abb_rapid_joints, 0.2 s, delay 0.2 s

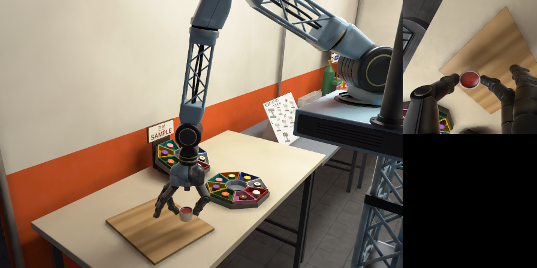R joints -46 55 -2 117 10 6 -3, 453 385 93, 3 2 -100, 79 62 4, 42, tips 0 -34 175, 30 95 176, 0 31 178, -30 99 175. Torso joints 751. Camera -190 1100 717, 59 -73 -34, -77 -64 1
MoveAbsJ [-45.9,55.2,-1.5,117.0,9.7,5.8,-2.6], vmax, fine, tool0;
g_MoveTo 42.2;
Set_thumb [0.0,-34.0,175.4];
Set_index [30.3,95.2,176.3];
Set_middle [0.0,31.5,177.5];
Set_ring [-30.3,98.7,175.0];
Set_torso [750.6];

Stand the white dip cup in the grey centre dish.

MoveAbsJ [-39.8,54.0,-0.5,121.7,8.3,2.7,-4.5], vmax, fine, tool0;
g_MoveTo 27.5;
Set_thumb [0.0,-26.4,173.6];
Set_index [30.3,94.8,176.5];
Set_middle [0.0,20.1,174.8];
Set_ring [-30.3,98.3,175.2];
